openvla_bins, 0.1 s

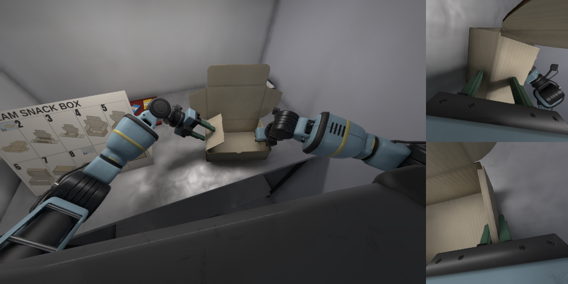R 222 -9 652, -2 21 98, 100 -4 3, 9. L -24 -36 590, 78 35 52, 62 -49 -61, 60. Base. Head -11 53. Camera 544, 0 -60 -80

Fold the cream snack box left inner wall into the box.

128 128 128 128 128 128 20 128 128 128 128 128 128 139 128 128 128 128 128
